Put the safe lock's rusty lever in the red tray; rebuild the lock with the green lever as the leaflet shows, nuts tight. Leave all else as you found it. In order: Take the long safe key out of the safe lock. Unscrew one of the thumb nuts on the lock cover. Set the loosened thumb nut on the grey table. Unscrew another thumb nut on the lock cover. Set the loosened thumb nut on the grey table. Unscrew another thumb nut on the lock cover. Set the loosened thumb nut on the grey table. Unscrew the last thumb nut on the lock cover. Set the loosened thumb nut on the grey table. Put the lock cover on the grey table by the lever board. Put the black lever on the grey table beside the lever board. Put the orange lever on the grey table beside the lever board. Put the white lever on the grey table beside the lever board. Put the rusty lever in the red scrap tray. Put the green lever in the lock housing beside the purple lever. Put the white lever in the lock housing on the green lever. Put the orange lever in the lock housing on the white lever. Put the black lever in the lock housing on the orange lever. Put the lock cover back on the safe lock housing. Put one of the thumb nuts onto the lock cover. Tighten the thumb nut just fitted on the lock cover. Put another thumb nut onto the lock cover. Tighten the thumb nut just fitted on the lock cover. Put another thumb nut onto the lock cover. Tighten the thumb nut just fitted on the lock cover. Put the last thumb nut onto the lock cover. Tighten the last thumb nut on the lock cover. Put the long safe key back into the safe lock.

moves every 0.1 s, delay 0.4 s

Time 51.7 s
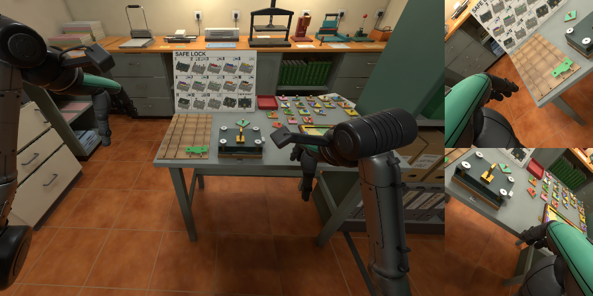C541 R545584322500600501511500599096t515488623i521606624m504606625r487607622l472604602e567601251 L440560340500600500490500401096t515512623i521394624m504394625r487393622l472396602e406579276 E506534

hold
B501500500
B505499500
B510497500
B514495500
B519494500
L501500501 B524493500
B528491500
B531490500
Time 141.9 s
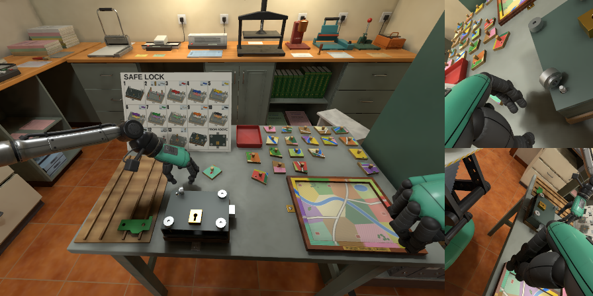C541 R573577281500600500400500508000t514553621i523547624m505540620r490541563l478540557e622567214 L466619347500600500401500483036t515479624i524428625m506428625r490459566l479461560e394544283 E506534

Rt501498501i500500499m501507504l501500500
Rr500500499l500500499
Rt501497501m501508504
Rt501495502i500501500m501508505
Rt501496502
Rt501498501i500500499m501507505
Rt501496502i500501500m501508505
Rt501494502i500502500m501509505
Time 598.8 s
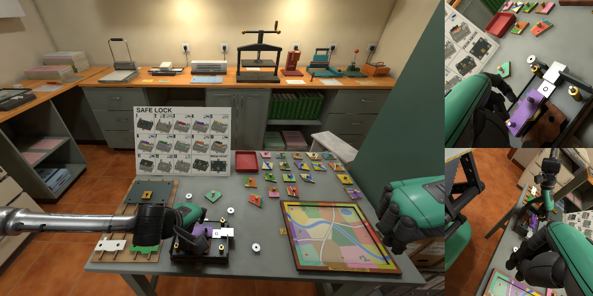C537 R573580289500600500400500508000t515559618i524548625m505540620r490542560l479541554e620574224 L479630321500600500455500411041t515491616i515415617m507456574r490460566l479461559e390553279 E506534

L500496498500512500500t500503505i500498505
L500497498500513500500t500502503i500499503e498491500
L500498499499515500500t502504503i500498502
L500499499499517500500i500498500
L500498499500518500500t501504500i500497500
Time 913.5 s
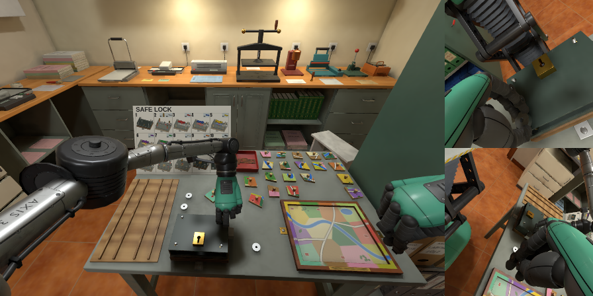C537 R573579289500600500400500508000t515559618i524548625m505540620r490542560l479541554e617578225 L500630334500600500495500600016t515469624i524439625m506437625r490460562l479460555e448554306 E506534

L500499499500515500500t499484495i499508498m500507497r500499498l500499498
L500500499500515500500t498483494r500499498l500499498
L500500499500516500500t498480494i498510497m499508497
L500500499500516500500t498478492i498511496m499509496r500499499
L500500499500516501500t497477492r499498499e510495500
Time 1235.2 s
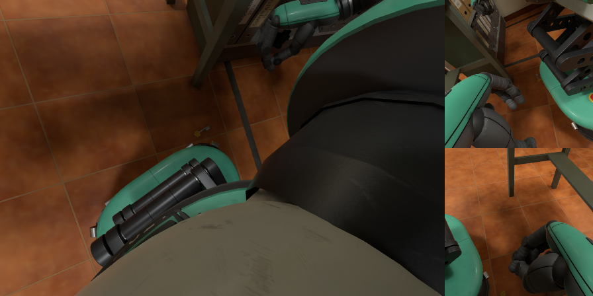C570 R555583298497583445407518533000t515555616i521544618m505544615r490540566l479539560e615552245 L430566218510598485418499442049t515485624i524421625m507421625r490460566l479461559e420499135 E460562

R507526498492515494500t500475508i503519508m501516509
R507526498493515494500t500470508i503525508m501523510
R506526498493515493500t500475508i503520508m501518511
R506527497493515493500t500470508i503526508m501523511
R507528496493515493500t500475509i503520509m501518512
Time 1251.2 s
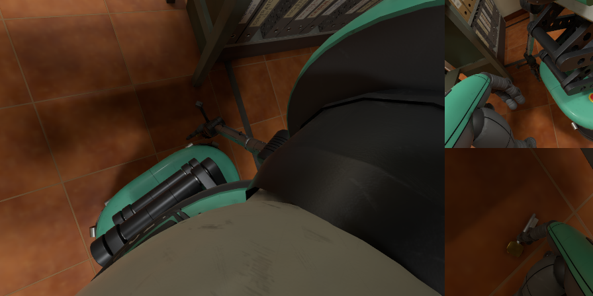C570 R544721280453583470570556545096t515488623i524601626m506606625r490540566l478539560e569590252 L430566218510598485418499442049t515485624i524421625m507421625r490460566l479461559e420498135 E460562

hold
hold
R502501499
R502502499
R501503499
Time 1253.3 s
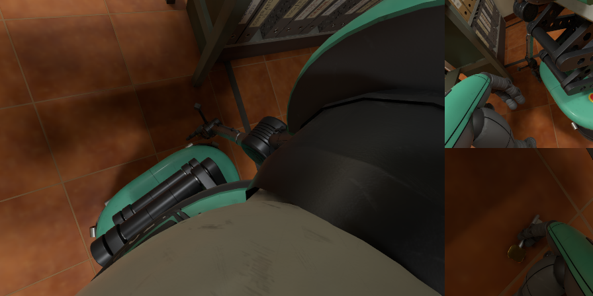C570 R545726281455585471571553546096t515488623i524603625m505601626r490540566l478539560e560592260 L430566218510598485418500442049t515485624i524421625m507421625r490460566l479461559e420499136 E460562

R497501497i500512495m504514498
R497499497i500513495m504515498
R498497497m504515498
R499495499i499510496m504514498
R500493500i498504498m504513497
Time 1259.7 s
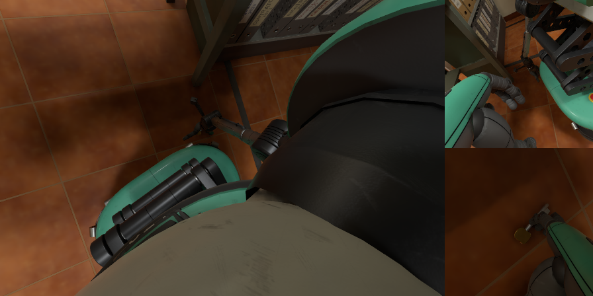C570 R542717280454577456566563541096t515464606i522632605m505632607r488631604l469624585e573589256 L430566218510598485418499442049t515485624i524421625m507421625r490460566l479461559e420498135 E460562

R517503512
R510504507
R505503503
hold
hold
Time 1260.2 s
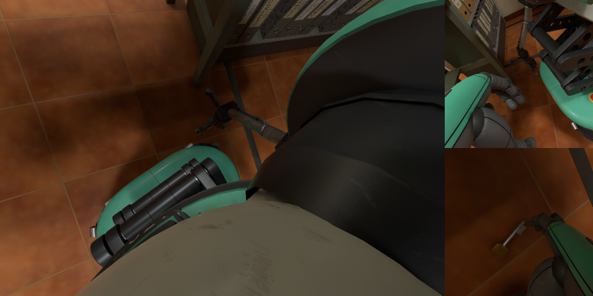C570 R554712287453576455565564541096t515464606i521630607m505631608r488631604l469624585e580587259 L430566218510598485418499442049t515485624i524421625m507421625r490460566l479461559e420499135 E460562

R500500500
hold
Rt516511508i501502499m500501500
Rt548539510i503506496m500504501r499503500
Rt565573497i504510493m500515498r497508498l497501499
Rt548597474i504511491m500519494r496509497l493501498
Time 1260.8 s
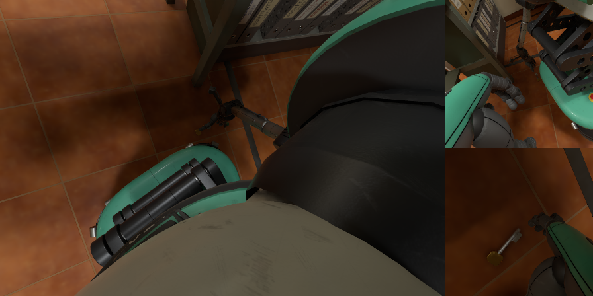C570 R556713289453576455565564541096t515464606i521630607m505631608r488631604l469624585e579587260 L430566218510598485418499442049t515485624i524421625m507421625r490460566l479461559e420499135 E460562

Rt502598460i503507494m500515494r496507496l492501498
Rt477568469l494501498
Rt478534481m500500501r499502499l497501499
Rt489508499i501496505m500492508
Rt492494511i502491509m500447524r501476517l500490509
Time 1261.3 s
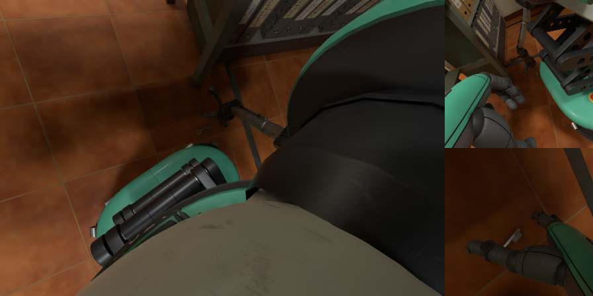C570 R556713289453576455565564540064t585568590i526643598m504651603r484641601l463624585e579587260 L430566218510598485418499442049t515485624i524421625m507421625r490460566l479461559e420499135 E460562

Rt486486518i502478518m501401501r505421515l506453521
Rt477482516i502476518m501404458r507399475l515420499
Rt474486509i501480512m500445443r506428441l516429462
Rt480495503i500491505l519467455
Rt488495500i500496502m500499488l506495473
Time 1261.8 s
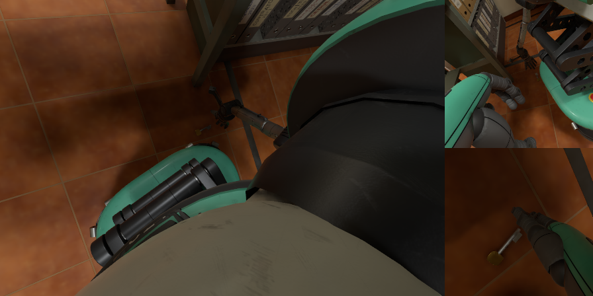C570 R556713289453576455565564541005t558593586i528633608m506594626r485609619l462608598e579587260 L430566218510598485418499442049t515485624i524421625m507421625r490460566l479461559e420499135 E460562

Rt491495499i500497501m500500493l500500491
Rt497492495i500496501m500501495r500500498
Rt499492500l500500498
Rt499496500r500501499l500500498
Rt500497500
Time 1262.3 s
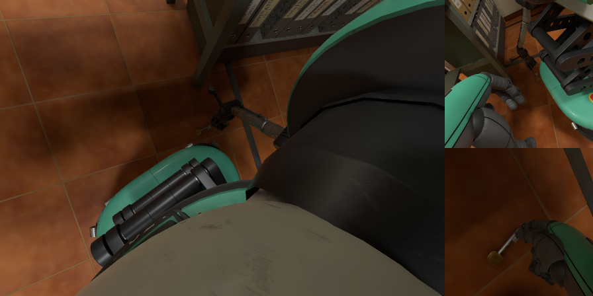C570 R556713289453576455565564541000t534589595i529613621m505540567r491537560l479537558e579587260 L430566218510598485418499442049t515485624i524421625m507421625r490460566l479461559e420499135 E460562

Rl500500498
Rl500500499
R500500500501502500500
R500500500502505500500
R499501500502509500500
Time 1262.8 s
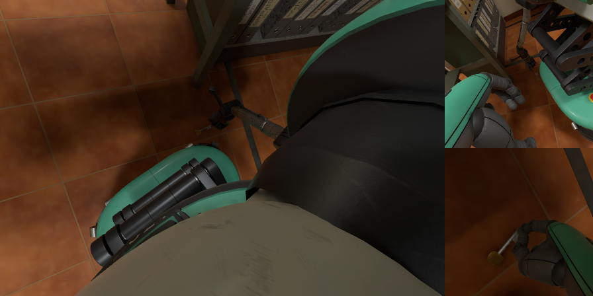C570 R556713289453576455565564541000t533578594i529610621m505540564r491538559l478537555e579587260 L430566218510598485418499442049t515485624i524421625m507421625r490460566l479461559e420499135 E460562

R499501501502511500500
R499501500503512500500
R499500500503512500500
R499500500503512500500
R499500501503512500500
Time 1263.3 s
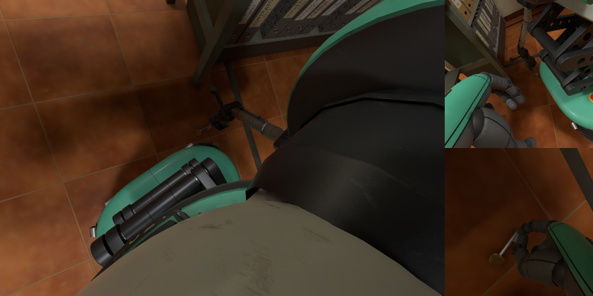C570 R556713289449577461568563536000t533578594i529610621m505540564r491538559l478537554e579587259 L430566218510598485418499442049t515485624i524421625m507421625r490460566l479461559e420499135 E460562

R498501500503512500500
R499501501503512500500
R498501500503512500500
R498500500503512500500
R498500501503512500500
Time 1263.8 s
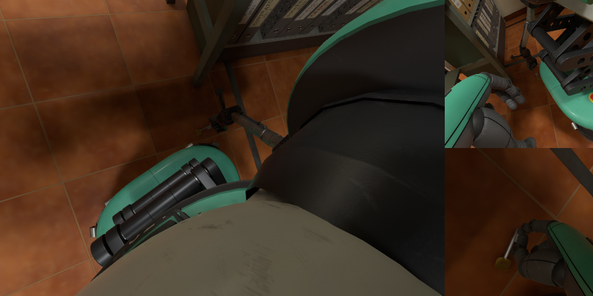C570 R555714290442579479576562522000t533578594i529610621m505540564r491538559l478537554e578588254 L430566218510598485418499442049t515485624i524421625m507421625r490460566l479461559e420499135 E460562

R499501501503512500500
R499501500503512500500e499500496
R499501500502512500500e502500498
R498501501502512500500e502500499
R498501500503512500500e500500498
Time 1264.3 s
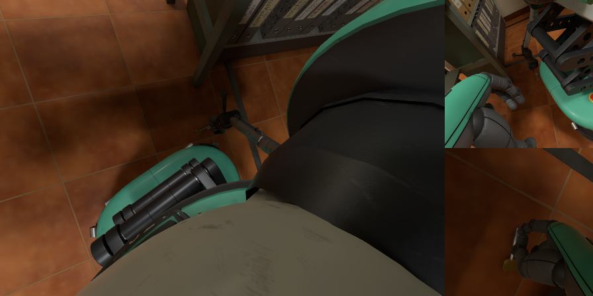C570 R554714292439579496579561508000t533578594i529610621m505540564r491538559l478537554e575588249 L430566218510598485418499442049t515485624i524421625m507421625r490460566l479461559e420499135 E460562

R498500500503511500500e500499499
R498500499502511501500e500499500
R499501501501511501500e498501500
R499502501500510501500
R499502500500510502500
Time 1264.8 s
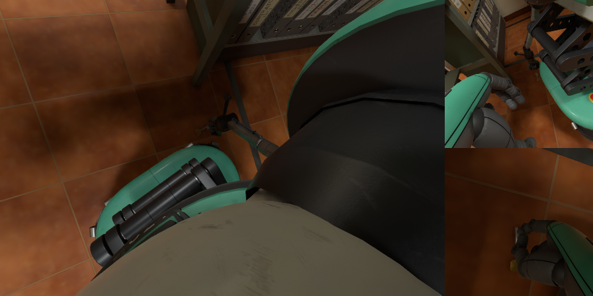C570 R553715292440579513579561494000t533578594i529610621m505540564r491538559l478537554e576588248 L430566218510598485418499442049t515485624i524421625m507421625r490460566l479461559e420498135 E460562

R499501500500510502500
R499501499500510502500
R499501500500510502500
R499501500500510502500
R498501500500510502500
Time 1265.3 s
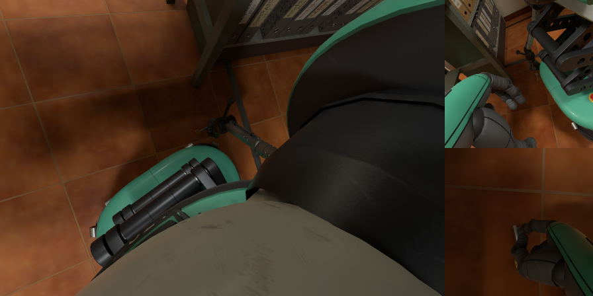C570 R552716293442577525575563479000t533578594i529610621m505540564r491538559l478537554e574588247 L430566218510598485418499442049t515485624i524421625m507421625r490460566l479461559e420498135 E460562

R499502500501510502500
R499502500501510502500
R499501500500510502500
R499500500500510502500
R499501500500510502500
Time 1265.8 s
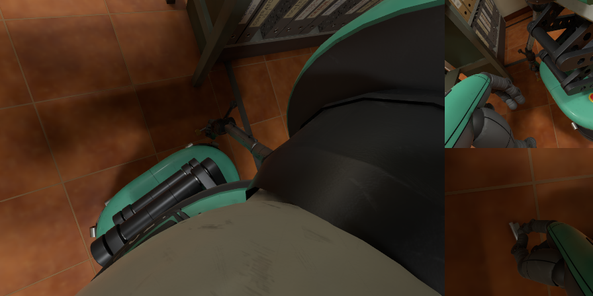C570 R552716293444575536567566467000t533578594i529610621m505540564r491538559l478537554e571589246 L430566218510598485418499442049t515485624i524421625m507421625r490460566l479461559e420498135 E460562

R498501499500510502500
R499501500500510501500
R499501500500510501500
R498501500500509502500
R499502500500508502500
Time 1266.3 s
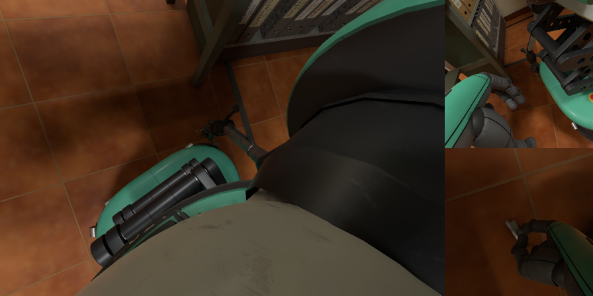C570 R551717294449573546557569455000t533578594i529610621m505540564r491538559l478537554e568590245 L430566218510598485418499442049t515485624i524421625m507421625r490460566l479461559e420498135 E460562

R500503501500506501500
R499504501
R499506501
R501507500500500500500
R501505500
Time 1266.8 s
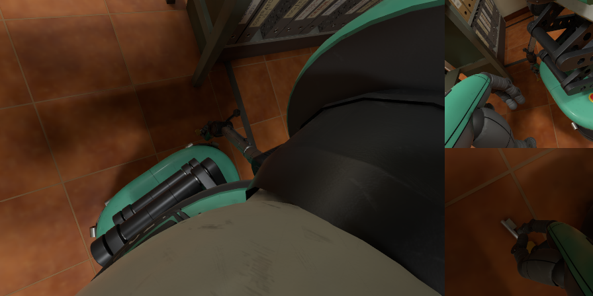C570 R551718294455572553548570447000t533578594i529610621m505540564r491538559l478537554e565590245 L430566218510598485418499442049t515485624i524421625m507421625r490460566l479461559e420498135 E460562

hold
hold
R498501500
R497503499
R497505499
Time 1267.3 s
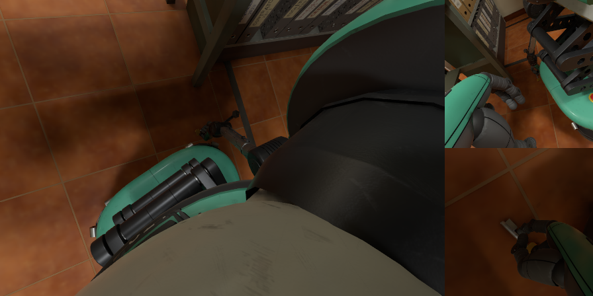C570 R551720294455571554548570447000t533578594i529610621m505540564r491538559l478537554e563591249 L430566218510598485418499442049t515485624i524421625m507421625r490460566l479461559e420498135 E460562

R500505499
R501505500
R501504500
R501502501500501500500
R502501503500502500500
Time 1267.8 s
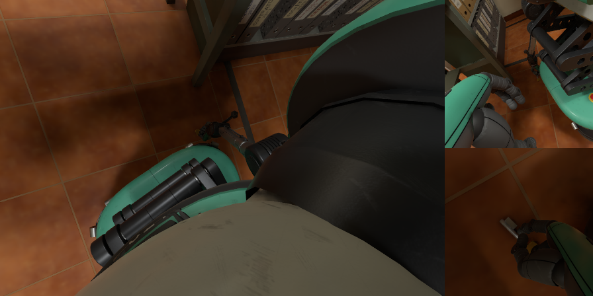C570 R550722294455571554548570447000t533578594i529610621m505540564r491538559l478537554e562592252 L430566218510598485418499442049t515485624i524421625m507421625r490460566l479461559e420498135 E460562

R503500504500503500500
R503500505501503500500
R501500507501504501500
R500500509501505501500
R499499511502506502500i501500500
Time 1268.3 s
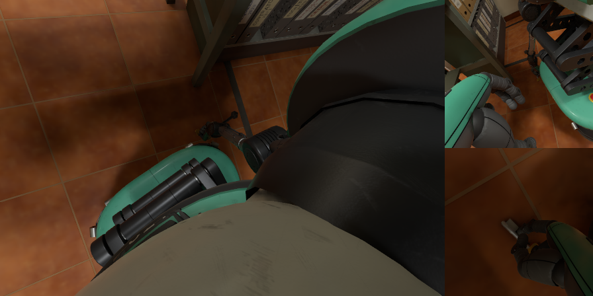C570 R551724295457572555546570445000t533578594i529610621m505540564r491538559l478537554e561592255 L430566218510598485418499442049t515485624i524421625m507421625r490460566l479461559e420499135 E460562

R497499512503506502500
R496499514504507502500i503499501
R494498516505506503500
R492497518507506504500
R491497519508505505500i507499501
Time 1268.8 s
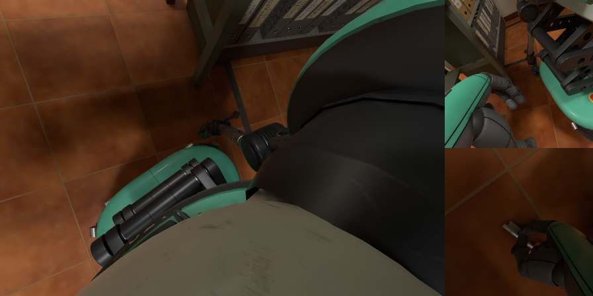C570 R553724298462572558540569440000t533578594i524610621m505540564r491538559l478537554e560593257 L430566218510598485418500442049t515485624i524421625m507421625r490460566l479461559e420499135 E460562

R490497521509505505500i509498501
R500501498500498500500
Ri508500500
R501500498501501501500i509500500
R501500498501501501500i509500500
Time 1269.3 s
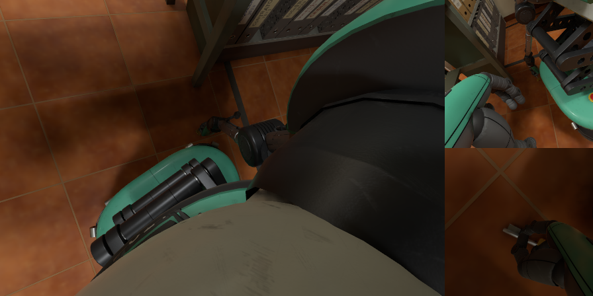C570 R554724300470574560534567434000t533578594i524609622m505540564r491538559l478537554e557593260 L430566218510598485418500442049t515485624i524421625m507421625r490460566l479461559e420499136 E460562

Ri509501499
Ri506503499
R499498501i505503499
R500497500i505503498
R500497501i504503498
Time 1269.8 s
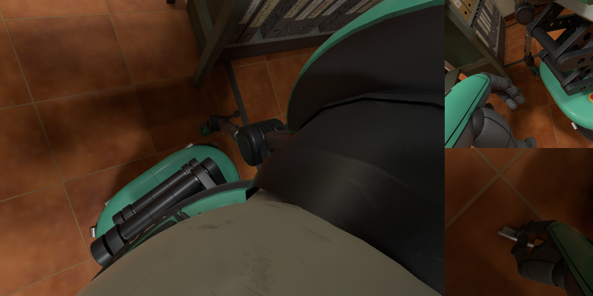C570 R555724299471575559533566432000t533578594i531606623m505540564r491538559l478537554e558593259 L430566218510598485418499442049t515485624i524421625m507421625r490460566l479461559e420498135 E460562

R499498502i496502499
R499499504i496500500
R500499505i493500501
R500500505
R500500505
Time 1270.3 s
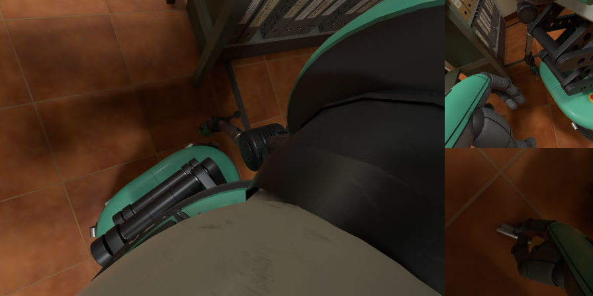C570 R554723300470574560533567434000t533578594i536610621m505540564r491538559l478537554e558593257 L430566218510598485418499442049t515485624i524421625m507421625r490460566l479461559e420499135 E460562

R499500505i499500500
R499500506i500499500
R499500505
R499500505
hold
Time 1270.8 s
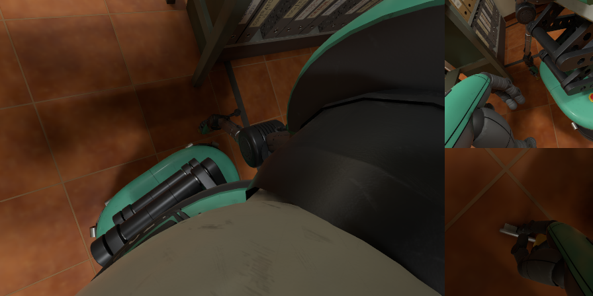C570 R554723302470574561533568434000t533578594i529611622m505540564r491538559l478537554e558593259 L430566218510598485418499442049t515485624i524421625m507421625r490460566l479461559e420498135 E460562

hold
hold
hold
hold
hold
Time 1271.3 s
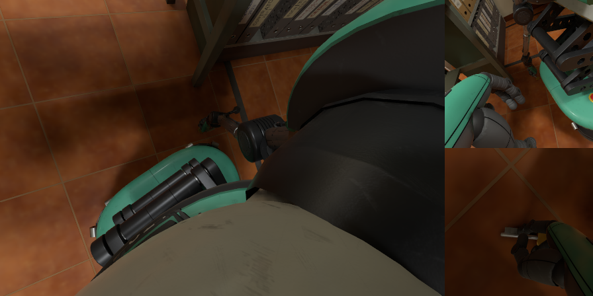C570 R554723304470574561533568434000t533578594i529610621m505540564r491538559l478537554e557593262 L430566218510598485418499442049t515485624i524421625m507421625r490460566l479461559e420498135 E460562

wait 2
R500499500
R498499502
R497499503
R496499505
R496500505
R496500506
R496499506
R496499505
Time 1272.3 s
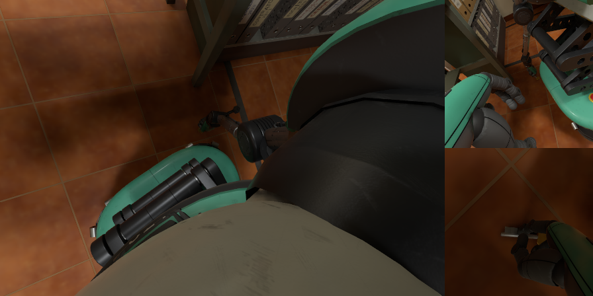C570 R553723305470574561533568434000t533578594i529610621m505540564r491538559l478537554e557593262 L430566218510598485418499442049t515485624i524421625m507421625r490460566l479461559e420498135 E460562

R495499504
R495499505
R496500505
R498500504
R499499502
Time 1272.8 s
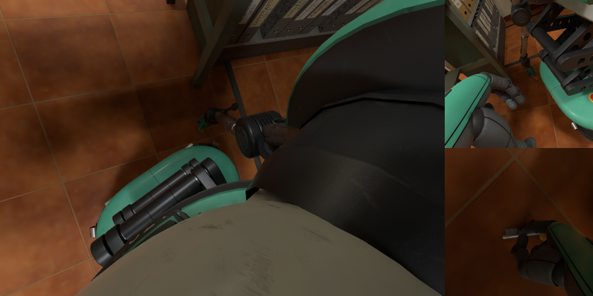C570 R551723308470574561533568434000t533578594i529610621m505540564r491538559l478537554e555592265 L430566218510598485418499442049t515485624i524421625m507421625r490460566l479461559e420499135 E460562

hold
hold
R500500500
hold
hold
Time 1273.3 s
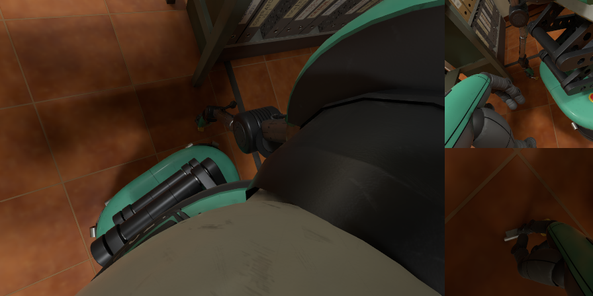C570 R549723310470574561533568434000t533578594i529610621m505540564r491538559l478537554e554592266 L430566218510598485418499442049t515485624i524421625m507421625r490460566l479461559e420498135 E460562

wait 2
B501499500
B503498500
B505497500
B506497500
L500500500 B506496500
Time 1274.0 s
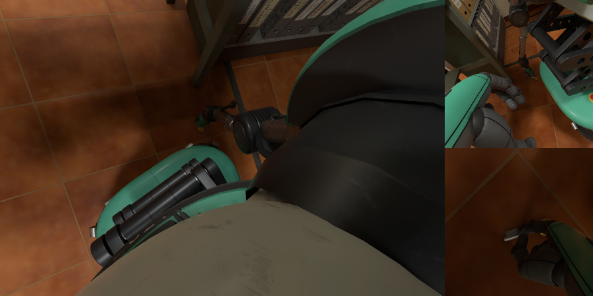C570 R549723310470574561533568434000t533578594i529610621m505540564r491538559l478537554e554592266 L430566218510598485418499442049t515485624i524421625m507421625r490460566l479461559e420499135 E460562

B507495500
B508495500
B508495500
B509494500
B509494500
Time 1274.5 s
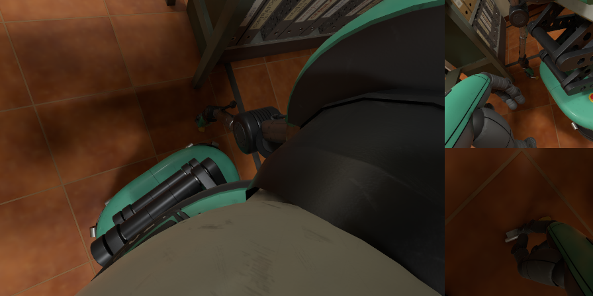C570 R549723310470574561533568434000t533578594i529610621m505540564r491538559l478537554e554592267 L430566218510598485418500442049t515485624i524421625m507421625r490460566l479461559e420499136 E460562

B509494500
B508495500
B508495500
B508495500
B508495500
